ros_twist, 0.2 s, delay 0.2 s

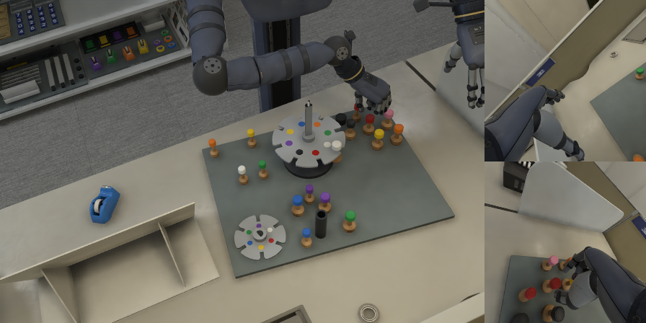R 401 137 102, 0 0 -100, 50 87 0, 22, tips 15 21 124, 15 73 125, 6 44 74, -10 40 66, -21 39 59. L 570 250 303, 0 0 -100, -100 0 0, 96, tips 15 12 123, 21 -106 124, 4 -106 125, -13 -107 122, -28 -104 102. Camera 1250 -313 1045, -63 6 -77, 21 97 -10

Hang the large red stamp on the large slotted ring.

right_twist: {linear: {x: -0.002, y: -0.001, z: -0.018}, angular: {x: 0.00, y: 0.00, z: 0.00}}
right_gripper: {position: 0.022}
right_thumb: {thumb_x: 0.000, thumb_y: 0.000, thumb_z: 0.000}
right_index: {index_x: 0.000, index_y: 0.000, index_z: 0.000}
right_middle: {middle_x: 0.000, middle_y: 0.000, middle_z: 0.000}
right_ring: {ring_x: 0.000, ring_y: 0.000, ring_z: 0.000}
right_little: {little_x: 0.000, little_y: 0.000, little_z: 0.000}
left_twist: {linear: {x: 0.000, y: 0.000, z: 0.000}, angular: {x: 0.00, y: 0.00, z: 0.00}}
left_gripper: {position: 0.096}
left_thumb: {thumb_x: 0.000, thumb_y: 0.000, thumb_z: 0.000}
left_index: {index_x: 0.000, index_y: 0.000, index_z: 0.000}
left_middle: {middle_x: 0.000, middle_y: 0.000, middle_z: 0.000}
left_ring: {ring_x: 0.000, ring_y: 0.000, ring_z: 0.000}
left_little: {little_x: 0.000, little_y: 0.000, little_z: 0.000}
